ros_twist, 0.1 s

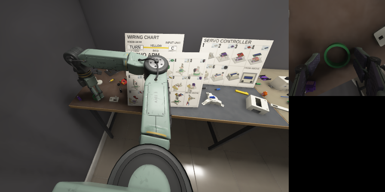R 623 357 29, 0 0 -100, -54 -84 0, 72. Base. Camera 234 8 481, 66 7 -75, 10 -99 0

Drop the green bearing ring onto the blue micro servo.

twist: {linear: {x: 0.000, y: 0.001, z: -0.022}, angular: {x: 0.00, y: 0.00, z: 0.00}}
gripper: {position: 0.072}
cmd_vel: {linear: {x: 0.000, y: 0.000}, angular: {z: 0.00}}
